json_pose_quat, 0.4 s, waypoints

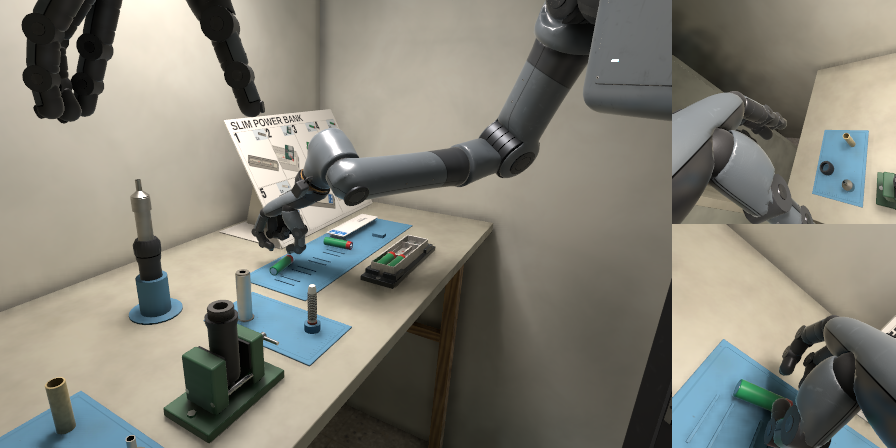R 515 -370 838, 0 0 -100, 75 -66 0, 13, tips 18 25 107, 26 67 109, 6 44 75, -13 41 67. L 602 72 1142, 0 0 -100, -100 0 0, 96, tips 17 13 122, 29 -106 123, 6 -107 125, -18 -107 121. Base. Camera 529 403 1159, -14 -93 -33, -99 15 1
{"right": {"position": [0.515, -0.370, 0.838], "rotation": [0.002, -0.910, -0.415, -0.001], "gripper": 0.013, "thumb": [0.018, 0.025, 0.107], "index": [0.026, 0.067, 0.109], "middle": [0.006, 0.044, 0.075], "ring": [-0.013, 0.041, 0.067]}, "left": {"position": [0.602, 0.072, 1.142], "rotation": [0.000, 0.707, -0.707, 0.000], "gripper": 0.096, "thumb": [0.017, 0.013, 0.122], "index": [0.029, -0.106, 0.123], "middle": [0.006, -0.107, 0.125], "ring": [-0.018, -0.107, 0.121]}, "base": [0.000, 0.000, 0.000]}

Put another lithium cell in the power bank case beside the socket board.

{"right": {"position": [0.518, -0.369, 0.817], "rotation": [0.000, -0.906, -0.424, 0.001], "gripper": 0.014, "index": [0.026, 0.068, 0.109]}}
